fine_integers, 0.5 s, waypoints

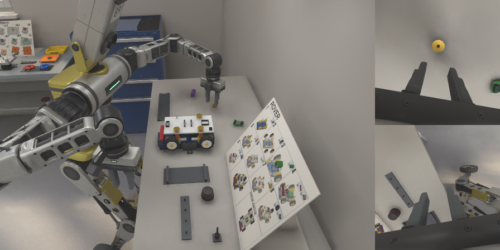R 329 -360 184, 0 -1 -100, -99 -14 0, 32. L 419 334 55, 0 -1 -100, 93 -36 0, 39. Base. Camera 665 -789 753, -26 76 -59, 95 30 -3
32914,-36021,18378,23687,-20594,84,3248,41868,33399,5481,25866,17758,-121,3894,0,0,0

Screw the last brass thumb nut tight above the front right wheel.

32919,-36022,18375,23684,-20589,85,3248,42537,36692,3914,23478,20868,-47,3894,-5,5,2
